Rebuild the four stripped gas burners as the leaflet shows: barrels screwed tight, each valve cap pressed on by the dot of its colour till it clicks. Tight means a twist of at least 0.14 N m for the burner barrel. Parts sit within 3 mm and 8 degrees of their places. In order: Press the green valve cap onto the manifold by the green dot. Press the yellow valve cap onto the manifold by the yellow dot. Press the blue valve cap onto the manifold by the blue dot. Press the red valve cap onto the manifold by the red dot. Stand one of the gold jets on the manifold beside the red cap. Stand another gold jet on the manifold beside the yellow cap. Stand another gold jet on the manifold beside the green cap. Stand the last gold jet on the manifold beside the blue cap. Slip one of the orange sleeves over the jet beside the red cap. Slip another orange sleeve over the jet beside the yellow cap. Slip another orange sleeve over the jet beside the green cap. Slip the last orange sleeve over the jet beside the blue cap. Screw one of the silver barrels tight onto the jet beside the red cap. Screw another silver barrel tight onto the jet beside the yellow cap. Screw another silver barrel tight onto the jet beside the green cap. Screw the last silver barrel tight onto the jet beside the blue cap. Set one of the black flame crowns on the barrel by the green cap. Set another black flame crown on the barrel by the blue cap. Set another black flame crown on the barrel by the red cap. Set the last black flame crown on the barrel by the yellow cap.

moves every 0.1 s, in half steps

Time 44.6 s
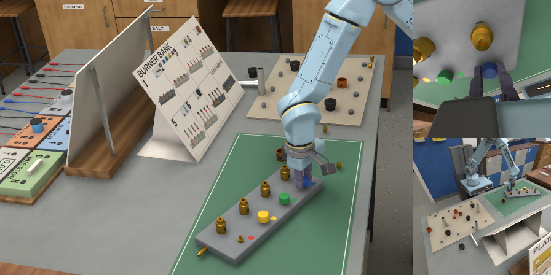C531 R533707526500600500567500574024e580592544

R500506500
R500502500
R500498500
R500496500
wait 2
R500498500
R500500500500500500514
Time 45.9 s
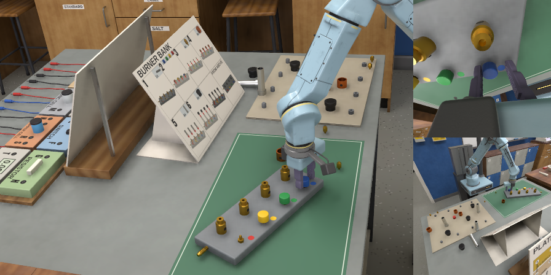C531 R533707526500600500567500574038e580592544

R500484500
R500464500
R499444502
R498434503
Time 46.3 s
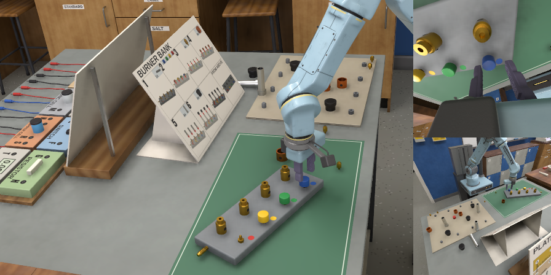C531 R533702526500600500567500574038e585588545

R502428518
R509432539500502500500
R516454563500506500500
R522480582500506500500
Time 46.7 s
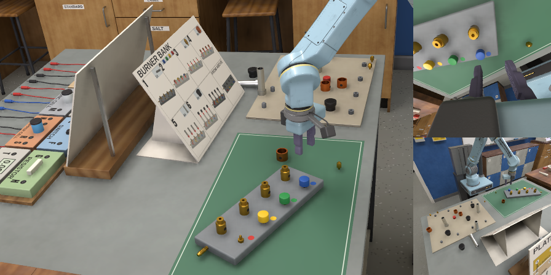C531 R535686534500600500569500572038e595582550

R524494594500506500500
R524496596500508500500
R524498596500508500500
R526502597501506498500
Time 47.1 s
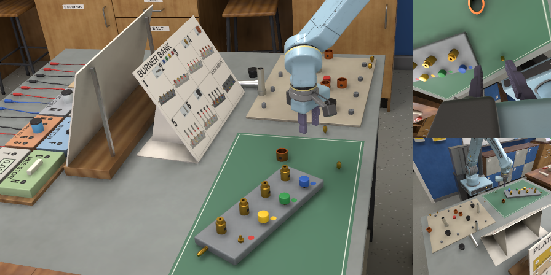C531 R540685555499600500573501569038e600579558

R528502599501506498500e519496543
R528500599500506500500
R527500600500506500500
R526500597500508500500
